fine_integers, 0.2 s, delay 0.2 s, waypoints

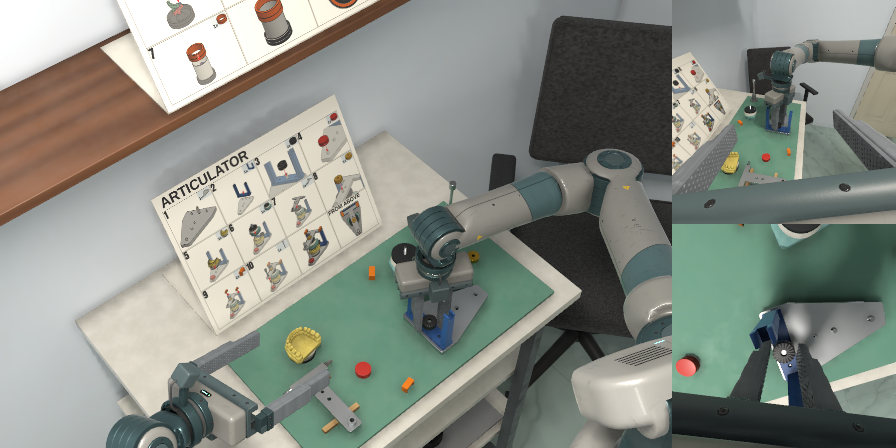R 498 -290 51, 0 0 -100, -67 -74 0, 34. L 537 65 348, -13 -94 -33, -97 5 23, 128. Camera 38 586 1522, 39 -51 -77, -81 -59 -2
49796,-28996,5059,29285,-11273,-57,3427,53686,6469,34821,14813,-13291,7945,12800

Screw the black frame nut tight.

49764,-29000,5108,31138,3778,-54,3426,53668,6484,34852,14809,-13294,7953,12800
